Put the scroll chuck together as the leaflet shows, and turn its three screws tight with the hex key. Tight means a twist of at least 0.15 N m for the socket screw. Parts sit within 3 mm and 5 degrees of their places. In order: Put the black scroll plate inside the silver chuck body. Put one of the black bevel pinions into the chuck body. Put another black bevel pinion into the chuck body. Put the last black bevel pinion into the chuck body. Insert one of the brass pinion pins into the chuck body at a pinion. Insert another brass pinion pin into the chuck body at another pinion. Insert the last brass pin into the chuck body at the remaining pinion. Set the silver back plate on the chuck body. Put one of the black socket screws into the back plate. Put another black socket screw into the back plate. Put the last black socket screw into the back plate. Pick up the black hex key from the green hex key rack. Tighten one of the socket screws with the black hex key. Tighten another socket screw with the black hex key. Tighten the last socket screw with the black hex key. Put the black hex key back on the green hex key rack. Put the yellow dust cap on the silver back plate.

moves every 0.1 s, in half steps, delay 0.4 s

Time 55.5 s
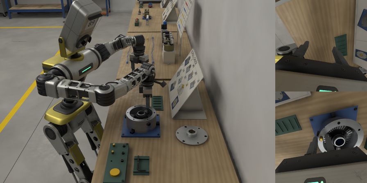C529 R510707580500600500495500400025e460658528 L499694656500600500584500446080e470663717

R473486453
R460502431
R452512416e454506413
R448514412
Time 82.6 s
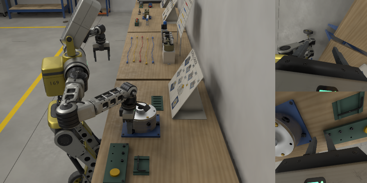C529 R486707522500600500488500401030e429654480 L436692707500600500599500517080e374663733

R476522431
R483514452500498500500e473504506
R493506475
hold
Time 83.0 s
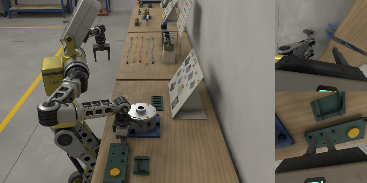C529 R479714501500600500492500400030e412651482 L436692707500600500599500517080e374663733

hold
hold
R504514497
R509530495
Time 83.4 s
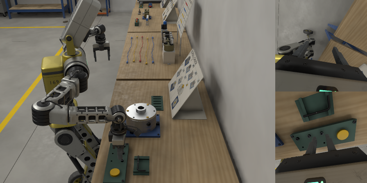C529 R476716492500600501493501400030e405651483 L436692707500600500599500517080e374662733

R508532497
R502524500
R498512500
R500504500
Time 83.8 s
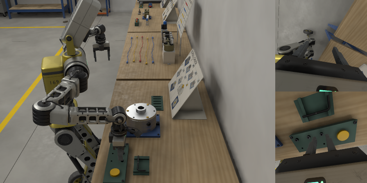C529 R477719492500600500493500400030e406651483 L436692707500600500599500517080e374662733

hold
hold
R500500500500498500470
hold
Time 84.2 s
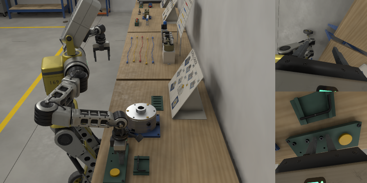C529 R477723492500600500493500400030e408651482 L436692707500600500599500517080e374662733

hold
hold
R500498500
R500492500
R500486500
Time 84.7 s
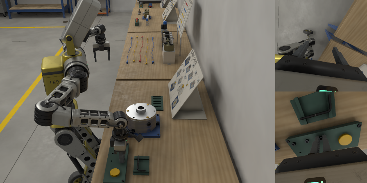C529 R478723492500600500494500400012e408651482 L436692707500600500599500517080e374662733

R500476500
R500464502
R502454516
R507452533e506504499
R510458561e522510495
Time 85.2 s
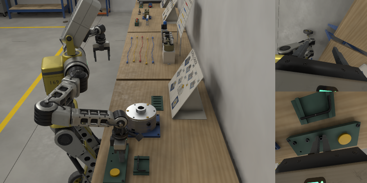C529 R478721492500600500494500400011e408651482 L436692707500600500599500517080e374662733

R516466585
R519472594
R517478599
R517476599
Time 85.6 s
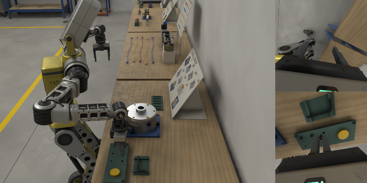C529 R478712495500600500494500400011e407651483 L436692707500600500599500517080e374663733

R517476599
R517476599
R515476599
R517476599
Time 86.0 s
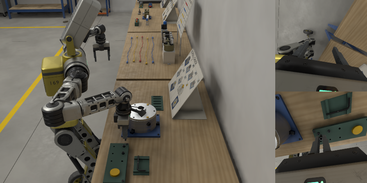C529 R482705515500600500494500400011e418652481 L436692707500600500599500517080e374663733

R517476599
R517476599
R517476595e609496558 Le500498500
R515482581
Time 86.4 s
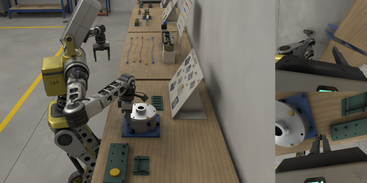C529 R485700537500600500494500400011e440654482 L436692707500600500599500517080e374663733

R511488569
R511498567
R514506571
R511510565
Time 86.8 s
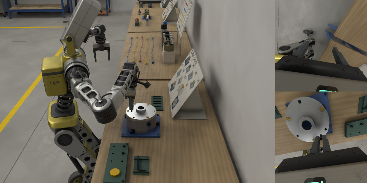C529 R489694559500600500494500400011e466655492 L436692707500600500599500517080e374663733

R509508549
R505504525
hold
hold
